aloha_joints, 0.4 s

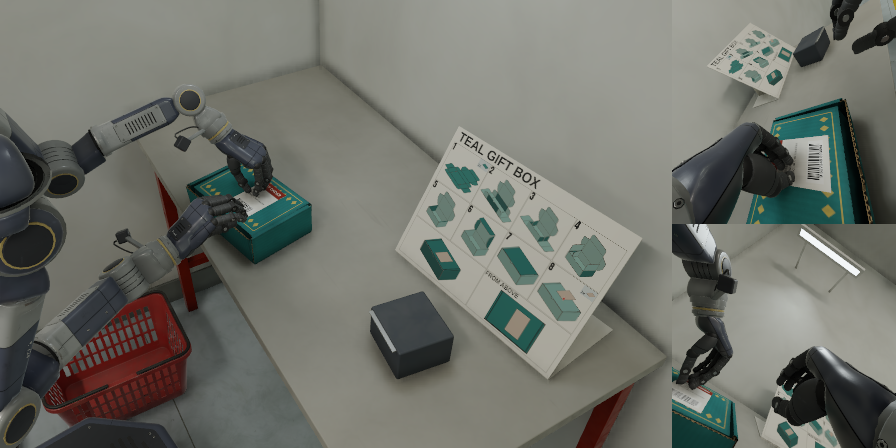R joints -3 -20 -28 99 48 37 -58, 458 -61 966, 91 0 -43, 43 0 91, 16, tips 15 32 124, 21 62 125, 4 62 125, -12 63 121, -27 65 109. L joints 12 36 -25 71 43 -72 -45, 582 72 890, 7 -4 -100, -55 83 -7, 6, tips 14 -35 125, 21 -56 126, 4 -57 125, -12 -56 122, -28 -59 109. Torso joints 632. Base. Camera 21 -927 1774, 47 59 -66, 78 -63 0
[0.209, 0.633, -0.445, 1.231, 0.742, -1.262, -0.792, 0.07, 0.014, -0.035, 0.125, 0.021, -0.056, 0.126, 0.004, -0.057, 0.125, -0.012, -0.056, 0.122, -0.028, -0.059, 0.109, -0.056, -0.346, -0.482, 1.729, 0.831, 0.645, -1.007, 0.16, 0.015, 0.032, 0.124, 0.021, 0.062, 0.125, 0.004, 0.062, 0.125, -0.012, 0.063, 0.121, -0.027, 0.065, 0.109, 0.632, 0.000, 0.000, 0.000]

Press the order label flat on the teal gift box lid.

[0.232, 0.552, -0.455, 1.332, 0.714, -1.290, -0.772, 0.11, 0.020, -0.031, 0.126, 0.021, -0.056, 0.126, 0.004, -0.056, 0.126, -0.012, -0.057, 0.122, -0.028, -0.059, 0.109, -0.054, -0.346, -0.483, 1.729, 0.833, 0.644, -1.009, 0.17, 0.015, 0.032, 0.124, 0.021, 0.063, 0.126, 0.004, 0.062, 0.125, -0.012, 0.063, 0.121, -0.027, 0.065, 0.109, 0.632, 0.000, 0.000, 0.000]
